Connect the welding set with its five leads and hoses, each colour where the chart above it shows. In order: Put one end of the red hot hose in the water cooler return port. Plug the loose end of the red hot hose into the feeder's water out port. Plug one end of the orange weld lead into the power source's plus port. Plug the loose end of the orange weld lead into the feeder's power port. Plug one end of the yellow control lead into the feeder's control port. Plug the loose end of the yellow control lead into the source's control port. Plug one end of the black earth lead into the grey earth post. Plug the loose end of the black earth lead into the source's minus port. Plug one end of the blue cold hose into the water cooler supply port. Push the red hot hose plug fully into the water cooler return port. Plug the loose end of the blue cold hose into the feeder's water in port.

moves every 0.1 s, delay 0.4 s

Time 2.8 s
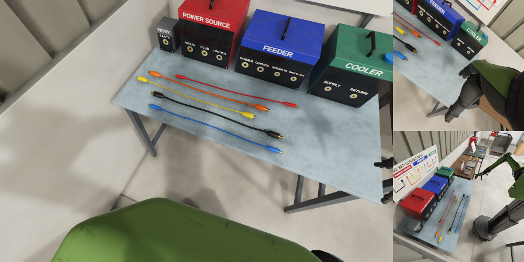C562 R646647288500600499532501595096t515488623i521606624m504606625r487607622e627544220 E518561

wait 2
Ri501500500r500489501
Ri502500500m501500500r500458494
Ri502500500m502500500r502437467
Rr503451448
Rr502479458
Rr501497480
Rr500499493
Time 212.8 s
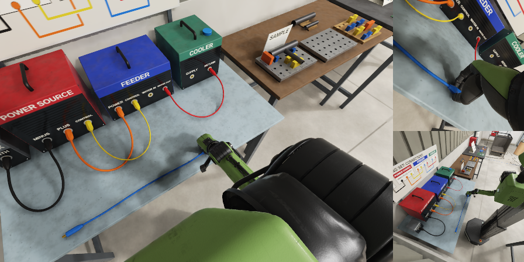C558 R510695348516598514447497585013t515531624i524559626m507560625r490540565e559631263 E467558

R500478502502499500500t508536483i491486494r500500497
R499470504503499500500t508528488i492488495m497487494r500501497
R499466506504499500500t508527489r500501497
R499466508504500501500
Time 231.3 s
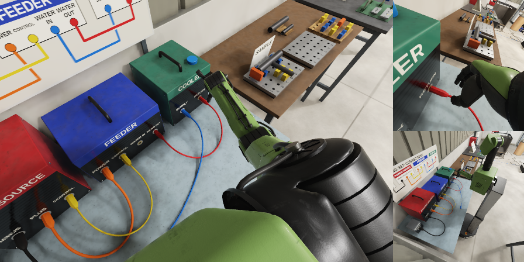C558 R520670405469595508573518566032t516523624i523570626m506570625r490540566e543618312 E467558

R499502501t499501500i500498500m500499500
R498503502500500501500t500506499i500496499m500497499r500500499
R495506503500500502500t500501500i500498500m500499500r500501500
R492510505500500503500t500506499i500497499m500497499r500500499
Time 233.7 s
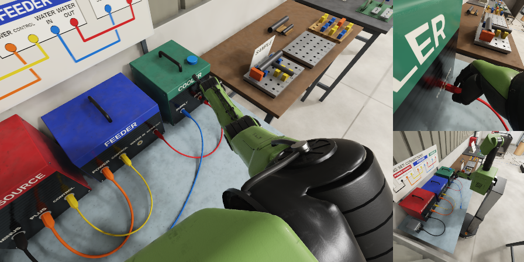C558 R512681411460591510570523568017t515530624i524562625m506561625r490540566e533614318 E467558

Rt504536483i497482492m499483491r500500497
Rm498482491r500500497
Rr500500497
Rr500500497
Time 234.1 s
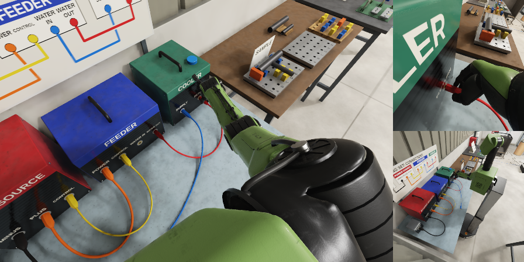C558 R512681411460591509570523568014t515531624i524560625m506559625r490540565e533614318 E467558

Rr500501497
R499499501
R496497503499500500500m505483491r500501498
R493497505
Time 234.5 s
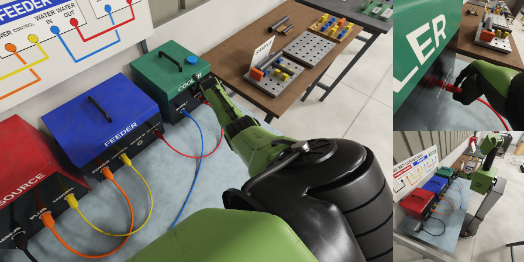C558 R511681411460591509570523568012t514532624i523560625m501558624r490540561e533613318 E467558

R491497506499500501500t504535483m505482490r500501498
R490497507
R490497507501499501500
R493498504m497484491r500501499
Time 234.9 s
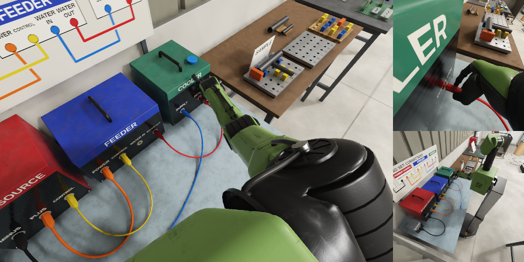C558 R511681411460591509570524568012t514533623i523560625m500558624r490541558e532613319 E467558

R497497500502499500500
R499497499
R498498499
R498498500
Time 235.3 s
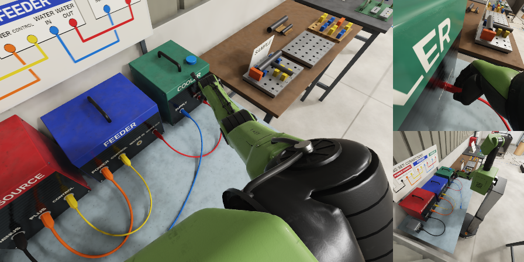C558 R510681412460591507570526567012t513532624i523559624m510559625r490542556e529611321 E467558

R498498500
Rt506535484i497484494m495483491
R499498499
R500498497500500499500
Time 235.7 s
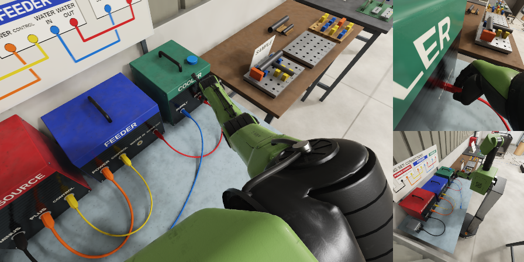C558 R511681411460591508570524568012t514533624i523559624m510559625r490543555e532612319 E467558

R502499497t507534483i499482493m498481490
R503500497
R502500498t503518494i499491497m498490496
R500499500t498500500i498500500m497499500
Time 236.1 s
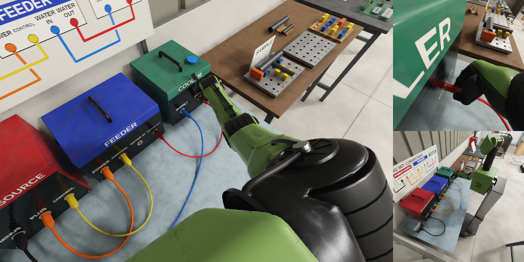C558 R511681411460591509569524568012t513533624i522560625m507560625r490543555e532613319 E467558

R500496500t498499500i497502500m498501500
R503492499499500499500t499498500i498503500m499503500
R508485495499501497500t499498499i499504500m499504499
R513478491498501495500t500493499i500508500m499508499r500499503
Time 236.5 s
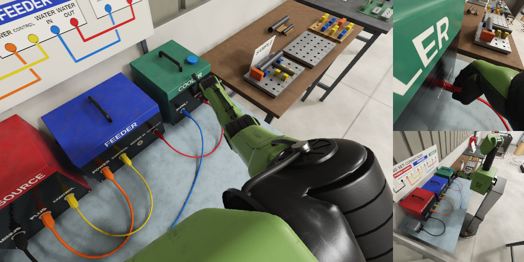C558 R511680411461591508570524568012t516533624i525560625m509560625r490543555e532613318 E467558

R519477484497501493500t501493500i501505500m500507500r500499505
R525480477496502492500t501495501i501503500r500499505
R529485470496502491500t501499501i501501500r500499505
R532489467496502491500i501501500r500499505
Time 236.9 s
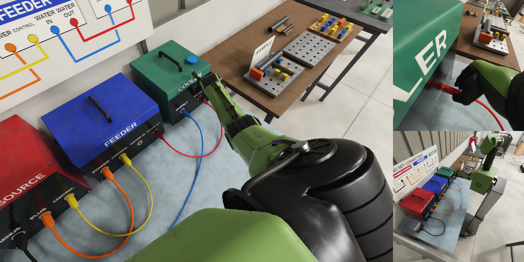C558 R513677411463592508571523567019t514530624i522564625m506563625r490543555e534614318 E467558

R533492466496502491500r500499504
R533494466496502490500r500499503
R529495470497502491500
R522497477498501494500
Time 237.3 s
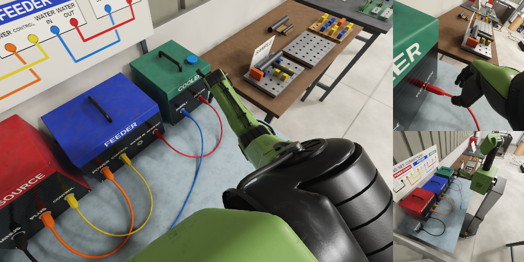C558 R524668401473596504574518564031t515523624i523569625m506570625r490542561e545618311 E467558

R512498487498501496500
R505499495
hold
hold
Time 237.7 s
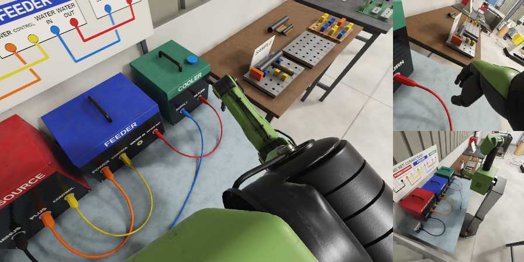C558 R537665387487599500578510561031t515524624i523570625m506570625r490540566e558620303 E467558

B497500504
B487500516
B473499533
R500498497 B460498548
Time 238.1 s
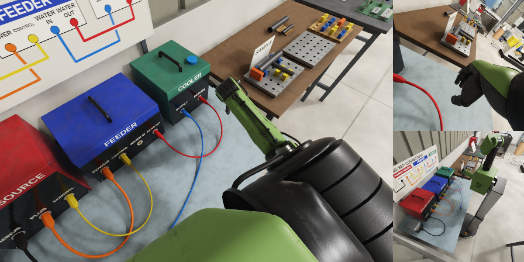C558 R541665384490600499579508561031t515524624i523570625m506570625r490540566e562620301 E467558

B450497559
R500498497 B445497566
B443496569
R500501501500499500500 B444497567
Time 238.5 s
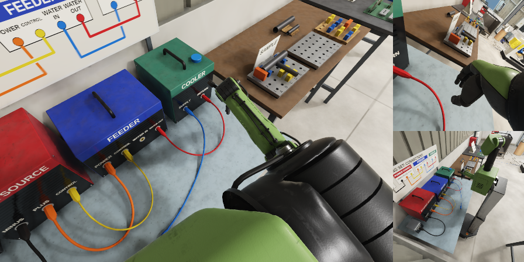C559 R541665383490600498579509561031t515524624i523570625m506570625r490540566e562620300 E467558

B450497558
R501501500500500500500 B460498548
B472499534
B486499516
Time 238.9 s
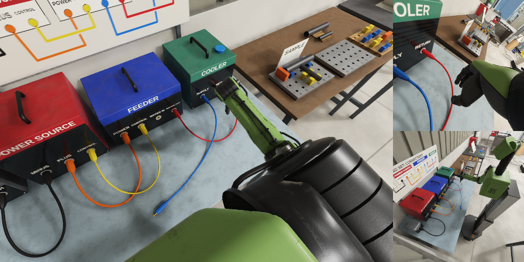C558 R541664384490599499579509561031t515524624i523570625m506570625r490540566e561620302 E467558

R499502503 B496500510
R500502503 B501500518
R499500502 B502500535
R498499500 B502500551
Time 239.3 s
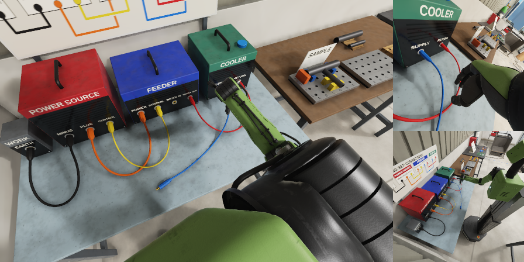C558 R540664384490599499579508561031t515524624i523570625m506570625r490540566e561620303 E467558

B502500562
B502500569
R499500500 B502500571
B502500566
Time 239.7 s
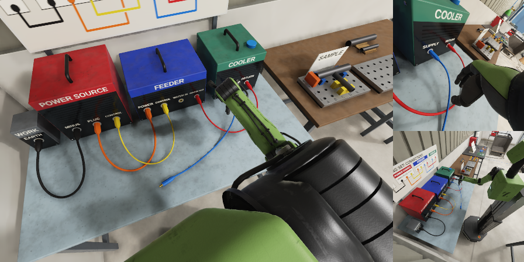C558 R541665384490600499579509561031t515524624i523570625m506570625r490540566e561620301 E467558

B502500558
B501500546
R501499499 B501500531
B500500513
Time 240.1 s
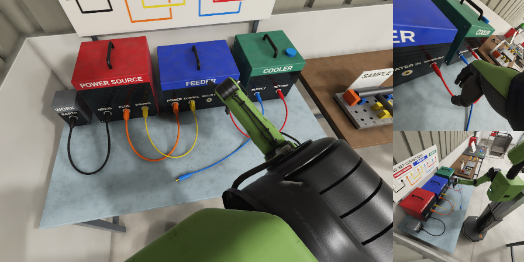C558 R541665384490599499579509561031t515524624i523570625m506570625r490540566e561620301 E467558

R502500500
hold
hold
hold
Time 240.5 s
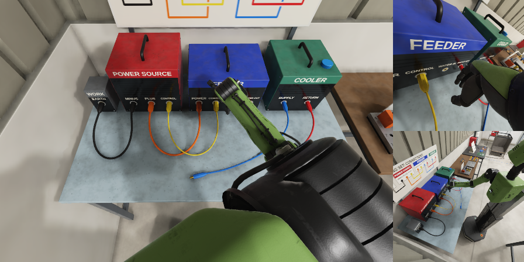C558 R541665384490600499579508561031t515524624i523570625m506570625r490540566e562620301 E467558

R499500500
hold
hold
R497500494500496500500
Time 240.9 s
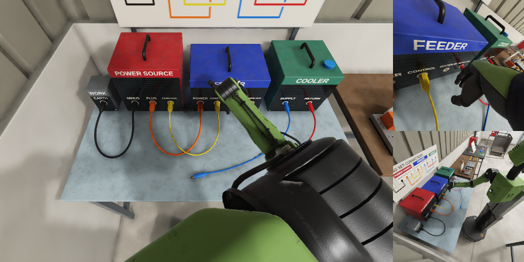C558 R541665384490600499579508561031t515524624i523570625m506570625r490540566e561620301 E467558

R493501488501492499500
R489502481501487499500
R487503476501483499500
R485504473502482500500
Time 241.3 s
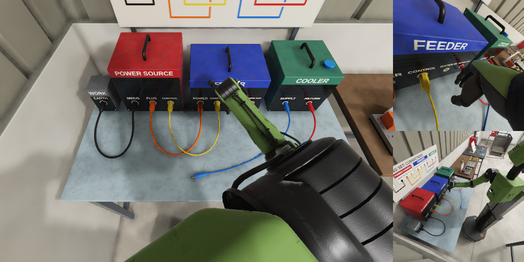C558 R541665384490600499579508561031t515524624i523570625m506570625r490540566e562620301 E467558

R484504473502481501500
R484504473502481501500
R484504473503482501500
R484504472503482502500
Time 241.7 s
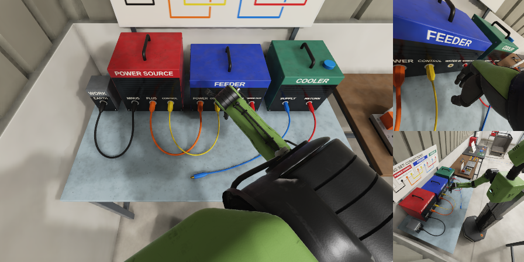C558 R537665376492600498567507574031t515524624i523570625m506570625r490540566e566622294 E467558

R484504471503482502500
R484504469503481502500
R484505469503481502500t500499500
R483505469504482503500
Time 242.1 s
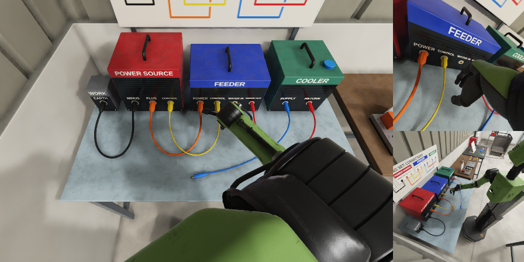C558 R530667365491600500544504590031t515524624i523570625m506570625r490540566e572623283 E467558

R483505468504482504500
R482505466504482504500
R482505465505483504500
R481507462505483505500
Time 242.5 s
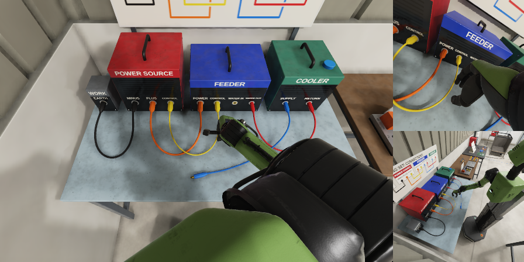C558 R523668352489599502517500599031t515524624i523570625m506570625r490540566e578622271 E467558

R480510460505485505500
R481520463503490504500
R483528467500495503500
R486528475498499502500
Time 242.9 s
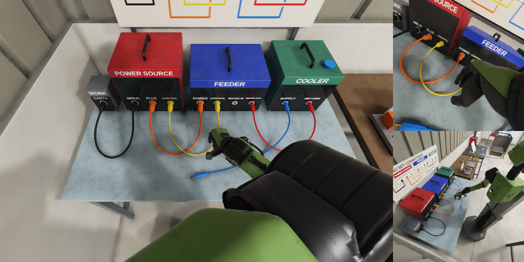C558 R516670339482598505491493599032t515523624i523570625m506570625r490540566e581621258 E467558

R491521483497501501500
R496511491
hold
R500501499
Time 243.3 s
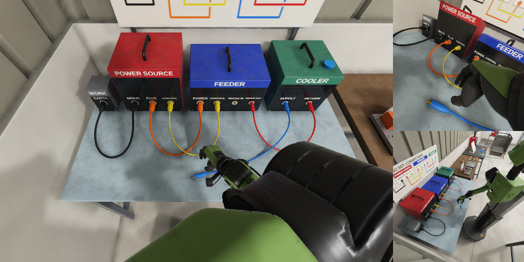C558 R508678324476597506476488596032t515523624i523570625m506570625r490540566e574622242 E467558

hold
R499501500
R498508499499500500500
R497517498498501499500
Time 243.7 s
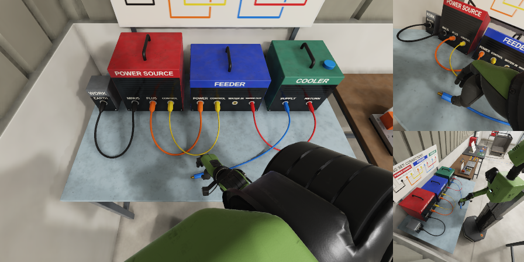C558 R505683319475597504476490597032t515523624i523570625m506570625r490540566e570623237 E467558

R498520499498501499500
R498519500498501499500
R499516500
R500512500499500499500
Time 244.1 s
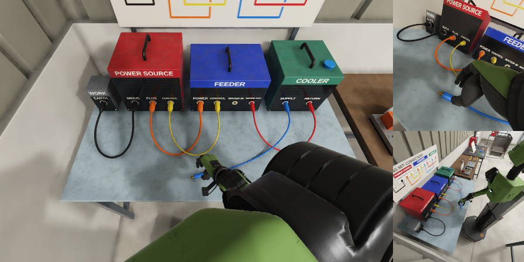C558 R505685319475597503477491597032t515523624i523570625m506570625r490540566e569624237 E467558

R500506500
hold
hold
Rt500505500i500497500m500496500
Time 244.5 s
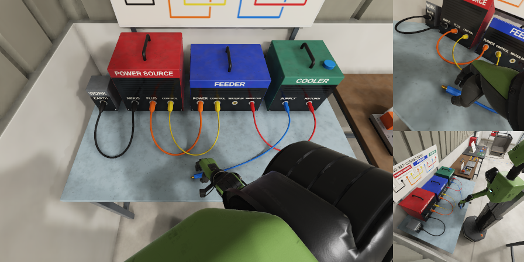C558 R504693318476597501478494597032t515523624i523570625m506570625r490540566e565626238 E467558

Ri500496500m500495500
Rt500505500m500495500
Rt500505500i500496500m500495500
Rt500504500i500496500m500495500
Rt500504500i500496500m500495500
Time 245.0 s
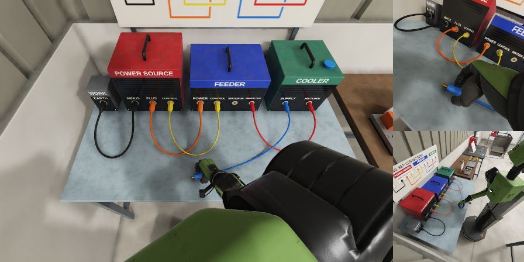C558 R504694319477597500477494597030t515524624i523569625m506569625r490540566e564626238 E467558

Rt500505500i500496500m500497500
Rt500500499i500496500m500500499
Rt500502499i501500500m500498499
Rt501516495i499494498m500491496r500500499
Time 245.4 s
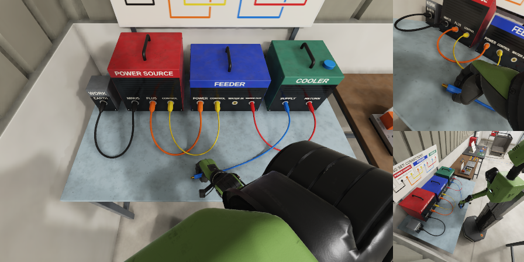C558 R504694318477597500477494597018t515530624i523564625m506562626r490540566e564626238 E467558

Rt503531488i498488495m499485493r500500497
Rt505539481i497482492m499481490
Rm499480490r500500497
Rr500500497
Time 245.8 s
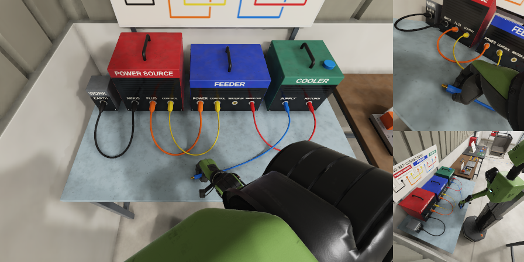C558 R504694318477597500477494597016t515530624i524561625m506562625r490540566e564626238 E467558

R500496500i496484493
R501486501501500501500r500500497
R503477504503500501500
R507473509503499500500r500501497
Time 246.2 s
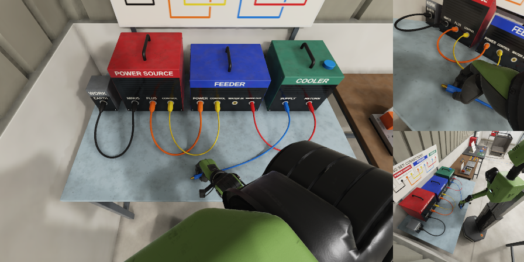C558 R504694318477597500477494597012t515533624i525559624m511560625r490540563e564626238 E467558

R508477510503499500500
R504487506
Rt506537481m495479489r500501499
hold
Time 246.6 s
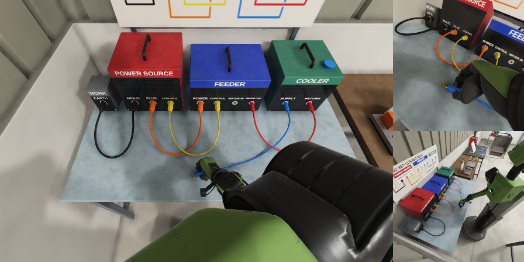C558 R505689319476597502477492597012t515534624i524560624m510561625r490540559e567625238 E467558

hold
Ri497484494m502482491r500501499
hold
Rt502534482m505484491
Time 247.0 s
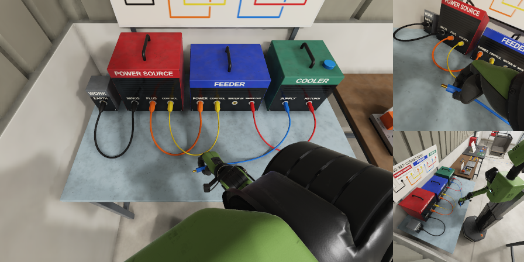C558 R507683322476597504477490597012t515534624i524560624m508560625r490542557e571623240 E467558

Rt501523487i498486494m503491495
R500500500t502517490i497484493m501498500
Rt497488507i500499501m501508508r500497510
Rt497489507
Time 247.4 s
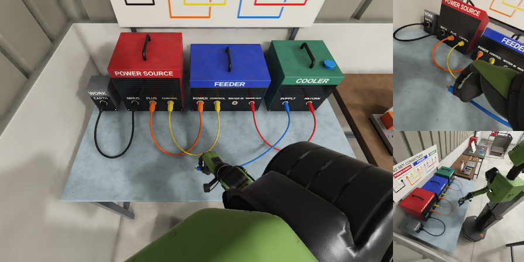C558 R507683322476597504477490597000t519548619i523556623m502549621r490543556e571623240 E467558

R502501495t497479505i501505500m501519506
R506501482498501501500t497475503i500512500m501523503
R507501475496501502500
R504501483m499510500
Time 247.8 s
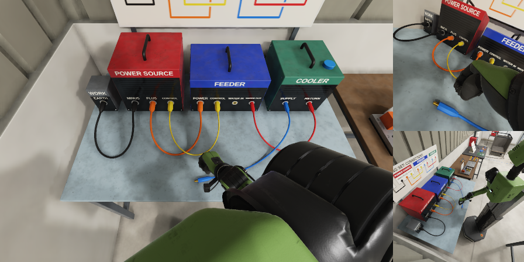C558 R507683322476597504477490597000t518551619i522558625m506543619r490542558e571623240 E467558

Rm499504501
hold
hold
R500509500499501499500
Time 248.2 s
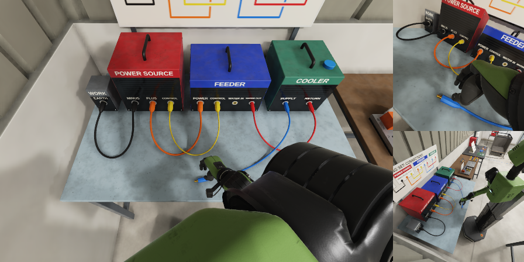C558 R509683316475597502478492597026t515527624i523568626m507566625r490540566e573621235 E467558

R499518499498501499500
R498521499498501499500
R498519501498501499500
R499516501498501499500
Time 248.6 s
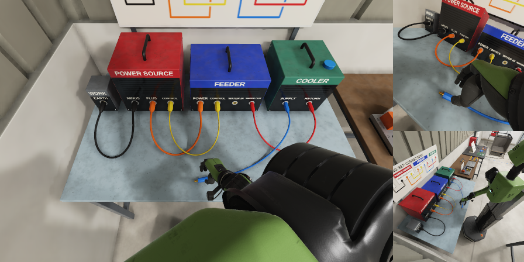C558 R509684314474597501478493597032t515523624i523571626m506570626r490540566e574620234 E467558

R500512500
R500507499499500499500
hold
hold
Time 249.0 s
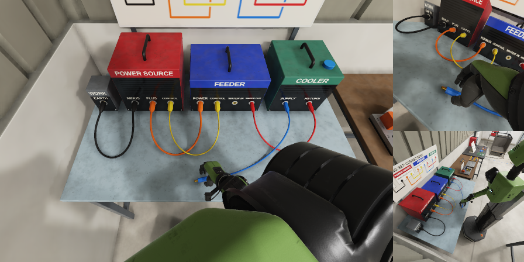C558 R509692314476597499479496598032t515523624i523571626m506570626r490540566e569623235 E467558

Rt500505500i500495500m500495500
Rt500506500i500494500
Rt500506500i500494500m500495500
Rt500505500i500494500m500495500
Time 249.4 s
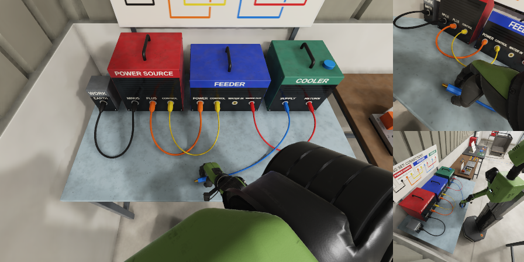C558 R508695315477597498479497598032t515523624i523571626m506570625r490540566e567624236 E467558

Rt500504500i500494500m500495500
Rt500504500i500494500m500495500
Rt500499500i500498499m500495500
Rm500495500
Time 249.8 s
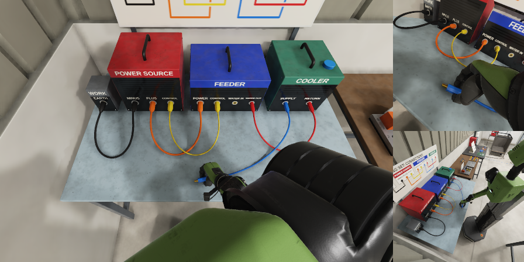C558 R508695315477597498479497598021t515529624i523564626m506566625r490540566e568624236 E467558

Rt501509497i499494498m500497498
Rt502525492i498487497m499492496r500501498
Rt504537483i497481493m499486492r500500497
R501499500t505539481i496479491m499484492r500500497
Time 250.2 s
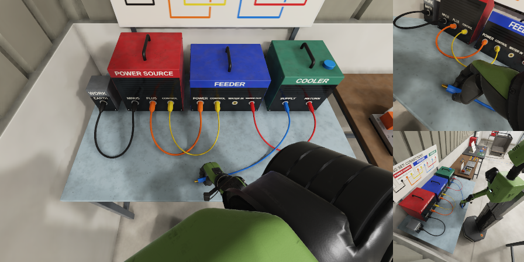C558 R508695315477597498479497598016t515529625i524560626m506561626r490540566e567624236 E467558

R501490501501500501500m499483491r500500497
R502480502502499501500t505534484i498480491m499484492r500500497
R505473507503499501500t504527489i502483493m499489495r500500497
R508473511504499500500i500484494r500500497
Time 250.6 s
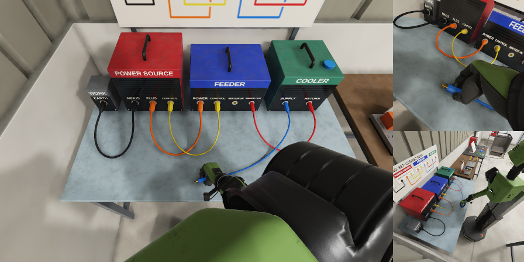C558 R508695315477597498480498598012t515533624i524559626m507560625r490540563e567624236 E467558

R506483508i497487495r500501497
R502495503
R499499501i497487495m499489495r500501498
Rr500501499
